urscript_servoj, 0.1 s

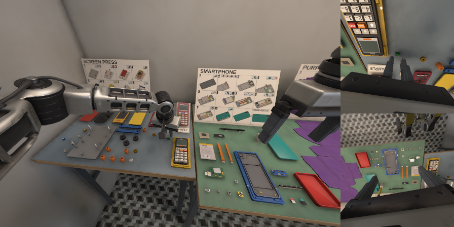R joints 104 73 -70 129 -64 112 -118, 289 -277 250, 0 0 -100, 0 100 0, 110. L joints 93 12 -107 83 83 -65 53, 505 -6 36, 22 -8 -97, 35 94 0, 19. Torso joints 405. Base. Camera 127 -3 442, 80 -3 -60, -3 -100 0
servoj([1.8092, 1.2726, -1.2145, 2.2547, -1.1204, 1.9635, -2.0559]) # right
rq_move(0) # right
servoj([1.6218, 0.2079, -1.8726, 1.4490, 1.4573, -1.1369, 0.9296]) # left
rq_move(210) # left
set_torso([0.405])
set_base([0.000, 0.000, 0.0000])

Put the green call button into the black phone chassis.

servoj([1.6122, 0.2066, -1.8779, 1.4475, 1.4423, -1.1259, 0.9346]) # left
set_base([0.000, 0.000, -0.0001])
